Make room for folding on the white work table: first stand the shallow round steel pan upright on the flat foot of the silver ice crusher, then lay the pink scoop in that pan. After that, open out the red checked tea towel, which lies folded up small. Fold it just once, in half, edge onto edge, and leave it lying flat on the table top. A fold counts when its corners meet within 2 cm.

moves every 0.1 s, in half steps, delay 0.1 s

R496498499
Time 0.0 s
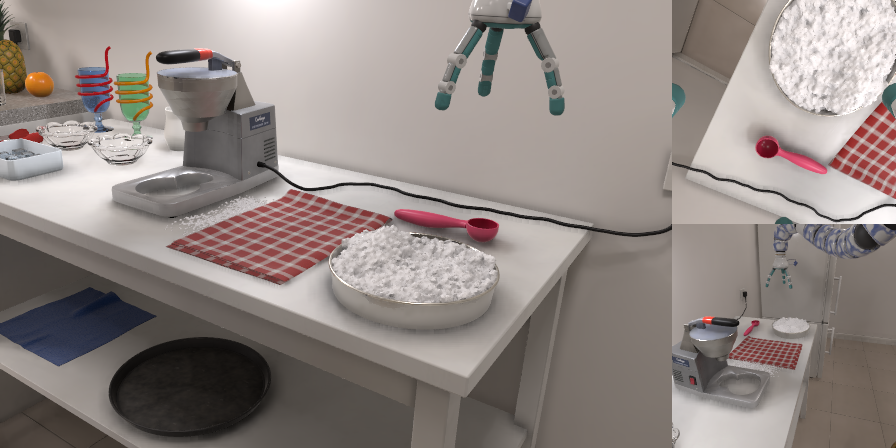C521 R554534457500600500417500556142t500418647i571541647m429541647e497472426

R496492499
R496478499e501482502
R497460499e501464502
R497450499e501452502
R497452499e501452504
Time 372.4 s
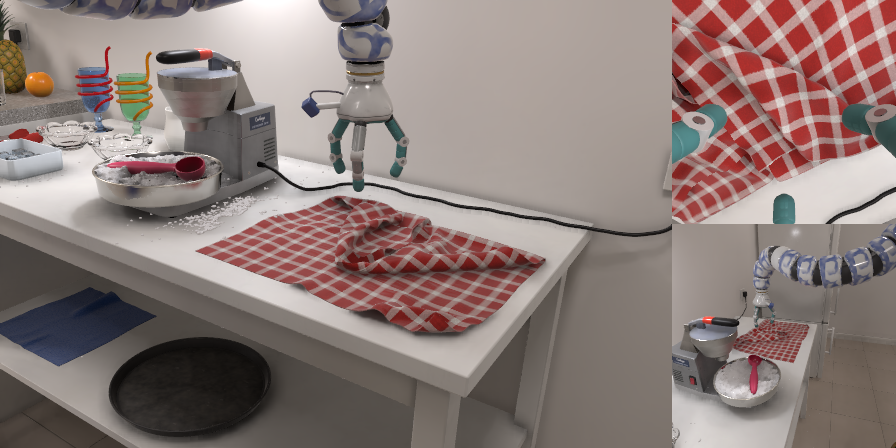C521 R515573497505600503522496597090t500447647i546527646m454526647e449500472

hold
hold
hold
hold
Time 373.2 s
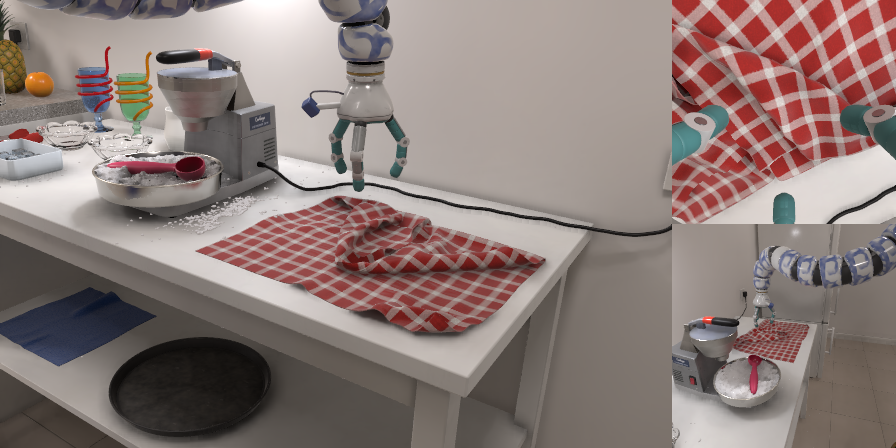C521 R516573497505600503527495596077t500454647i540524647m460523647e450500472

R510502499499542503500t500512500i490494500m511494500
R512502498499546504500t500504499i495497499m506497499
R511504496501548502500t500515496i481489494m520489493
R511504496501548502500t500504499i496497499m505497498
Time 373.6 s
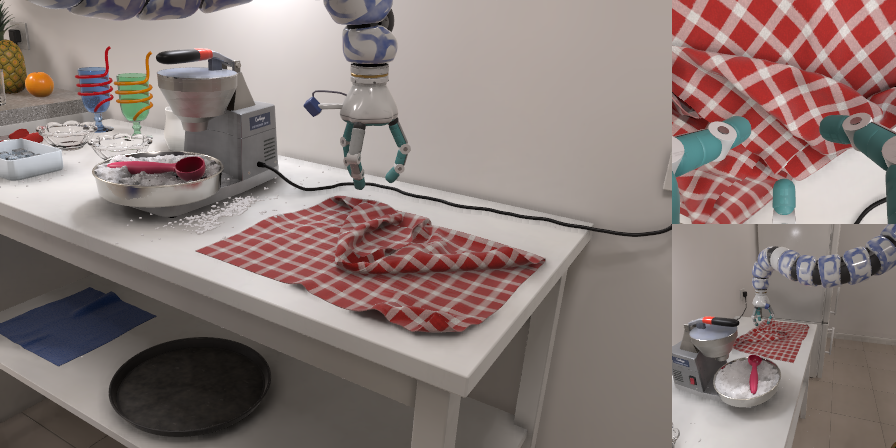C521 R517574497503600502549497587053t500466646i530518646m471517646e454500471

R509506497499548503500t500514496i484491494m516490494
R510504499499548504500t500495502i506503503m493504503
R510506499499548504500
R510506499499548504500t500492503i509505504
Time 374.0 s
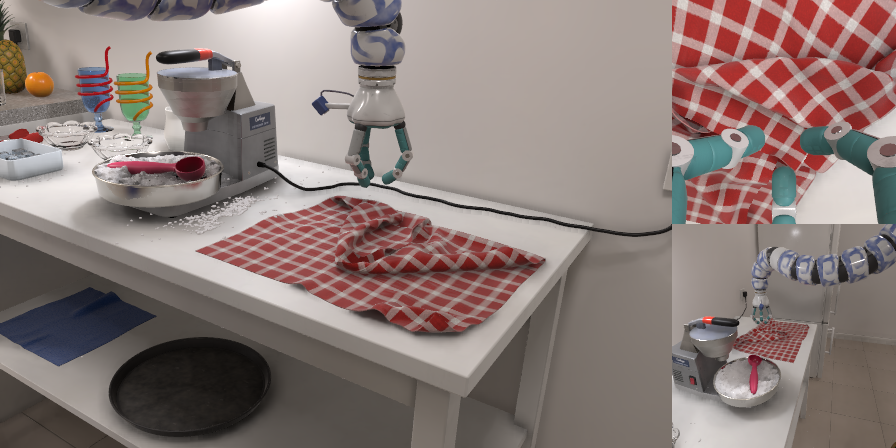C521 R520576496502600500573499569041t500471646i524514645m476514645e458500470

R512504498501548502500
R512502498501548502500
R512502498501548502500
R512504498501546502500
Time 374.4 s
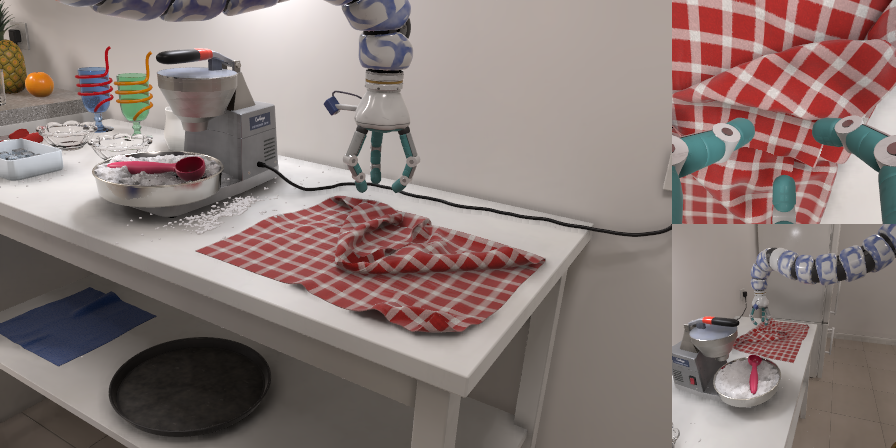C521 R522577496500600500587500549048t500468647i527516647m472516646e462500468

R511506496500546500500
R509506497500548500500
R508506497500548500500
R508506499500548500500
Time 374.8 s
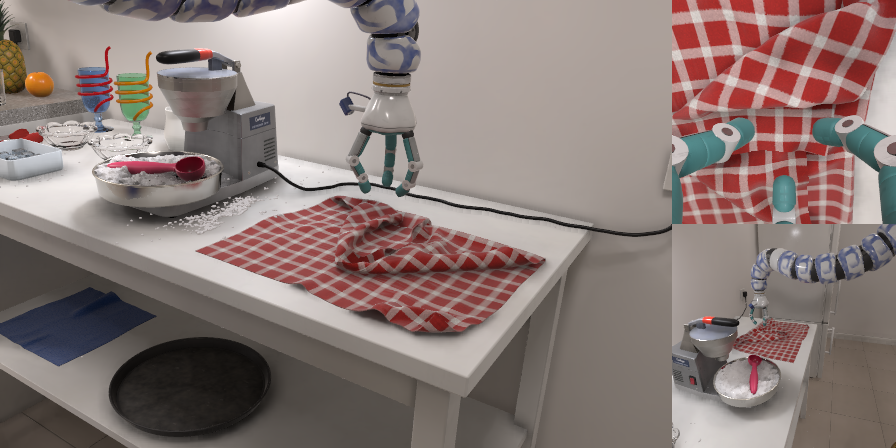C521 R524578496500600500597500524048t500468647i527516647m472516646e465501467

R510506499500548500500
R509506497502548499500
R511504496502548499500
R511504496500548500500
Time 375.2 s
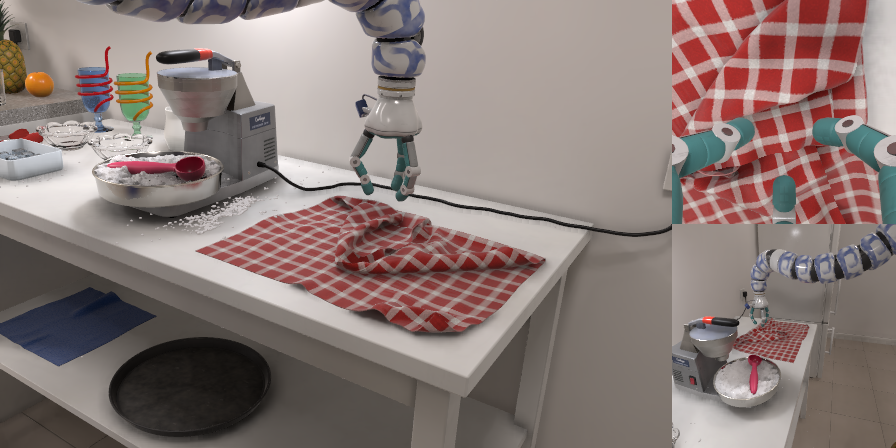C521 R526579496499600500600501497048t500468647i527516647m472516646e467502466

R511504496500548500500
R512504498500548500500
R510504499500548500500
R510504499500548500500
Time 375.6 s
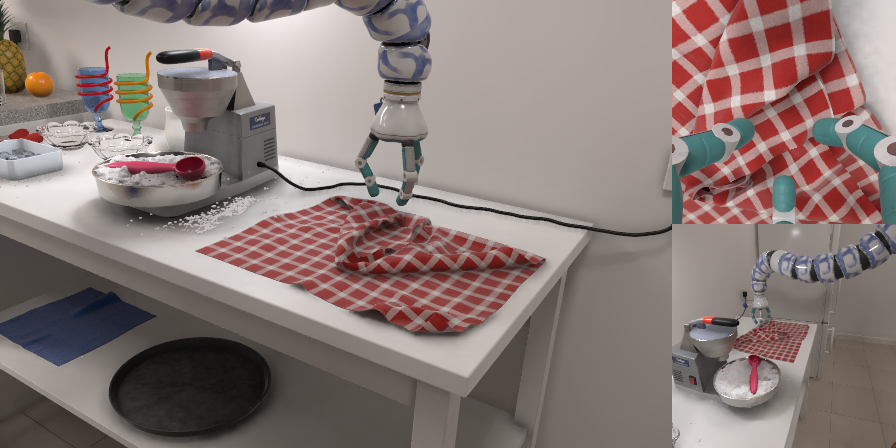C521 R529580495499600500594501467048t500468647i527516647m472516646e471502464

R509506497499548498500
R509508497499548498500e518496490
R507508495500548500500
R508508497502546499500
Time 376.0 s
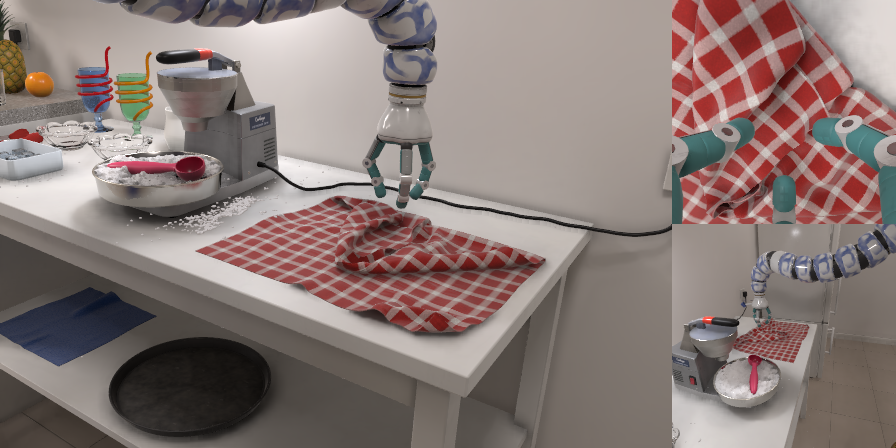C521 R530582495500600500584500445048t500468647i527516647m472516646e473502463

R509506497502546499500
R512506498501548497500
R511506496500548500500
R510506499500548500500
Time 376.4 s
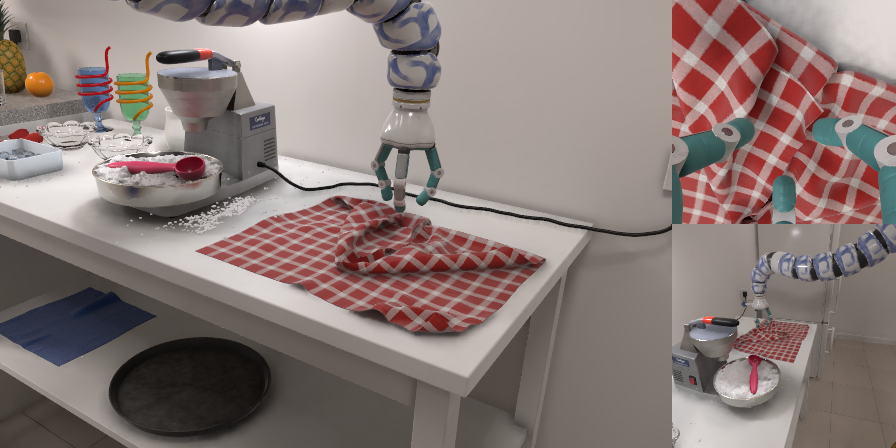C521 R532583495500600500566500425048t500468647i527516647m472516646e475502462

R508506499500546500500
R506504500500542500500
R506504498499534498500
R506502498499526498500
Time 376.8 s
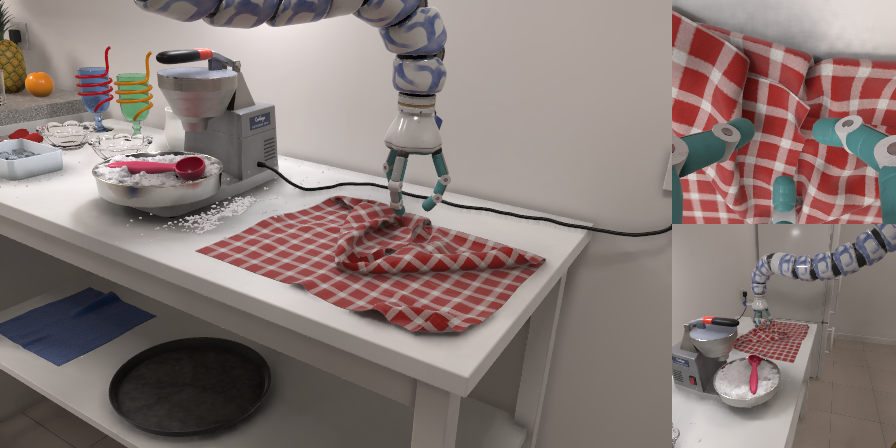C521 R534585495499600500545500411048t500468647i527516647m472516646e478503461

R502500499500516500500
hold
R497498499
hold
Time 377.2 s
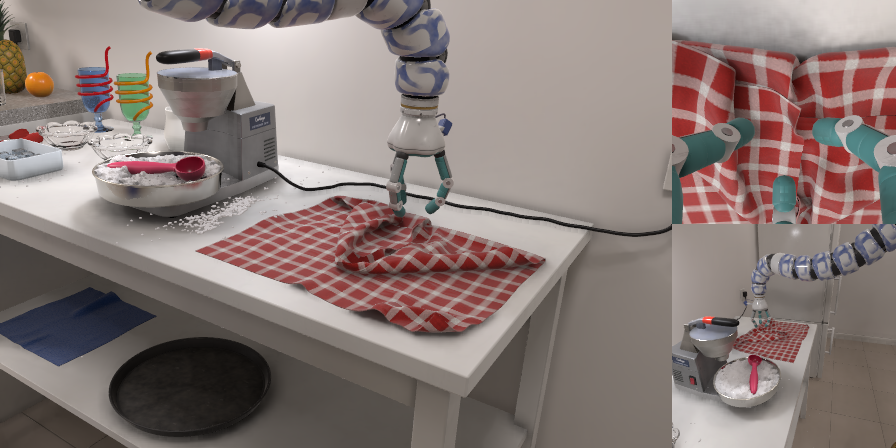C521 R535585494499600500536500407048t500468647i527516647m472516646e479503461

hold
R496502501501508497500t500505500i496498500m503498501
R499508503501516497500
R499514504500522500500m504498500
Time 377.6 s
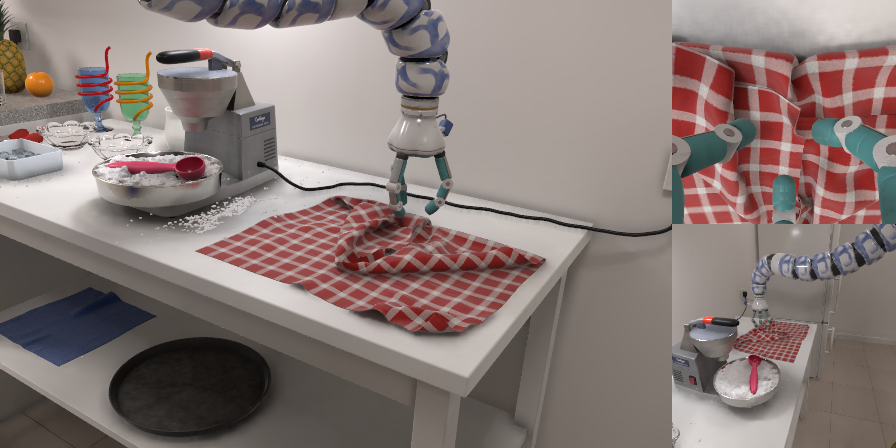C521 R535586495500600501533501406043t500472647i525514647m474515647e478503461

R501516504500526500500t500506498i493496497m507496497
R499516504500528500500t500501500i499500500m502499500
R501518504500528500500
R499522504500524500500t500498501m498501501
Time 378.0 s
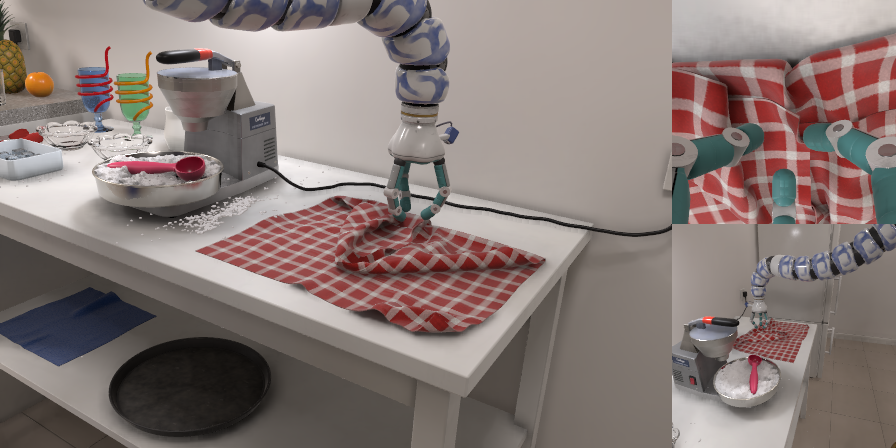C521 R535589495500600500519500402036t500474646i522513646m477513646e480504461

R501526504500518500500
R498532501i501500500
R496532499e516500490
R497522499e512498492
